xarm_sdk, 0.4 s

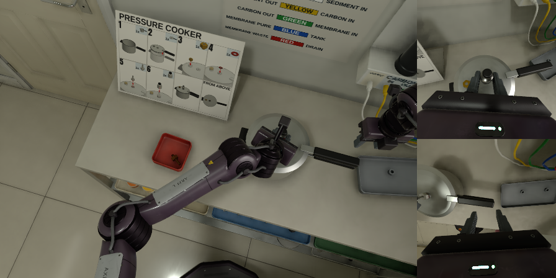R 521 -422 1072, 0 1 -100, -14 -99 -1, 43. L 583 -207 1019, 54 -45 -71, -63 -77 0, 28. Camera 259 37 1912, 35 -3 -94, -8 -100 0
right.set_servo_cartesian([521.1, -421.5, 1071.7, -179.6, -0.1, -8.1])
right.set_gripper_position(336)
left.set_servo_cartesian([583.1, -207.4, 1019.4, 179.7, -44.8, -39.2])
left.set_gripper_position(213)

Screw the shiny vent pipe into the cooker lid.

right.set_servo_cartesian([520.9, -421.0, 1072.0, -179.6, -0.1, -8.1])
left.set_servo_cartesian([587.4, -209.8, 1016.5, 179.7, -44.7, -39.2])
left.set_gripper_position(152)
